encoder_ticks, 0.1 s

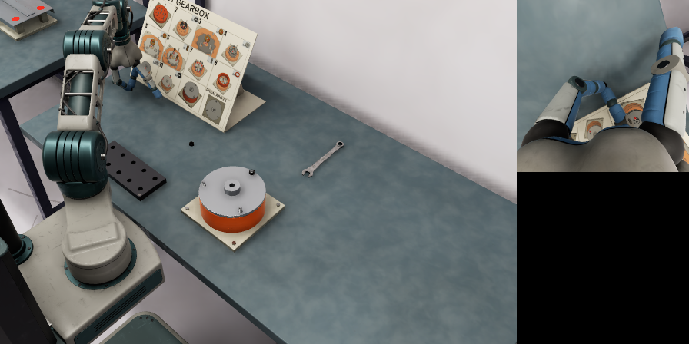R joints -61 19 57 51 0 72 31, 529 494 900, 0 0 -100, 98 18 0, 0, tips 0 -8 156, 113 0 148, 0 8 156, -115 0 145. Torso joints 590. Base. Camera -242 -740 1966, 52 46 -72, 67 -74 0
1356,2262,2695,2627,2051,2872,2404,0,0,-8,156,113,0,148,0,8,156,-115,0,145,590,0,0,2048

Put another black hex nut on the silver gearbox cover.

1341,2291,2632,2697,2050,2866,2390,0,0,4,150,112,0,148,0,-10,145,-110,0,149,590,0,0,2048
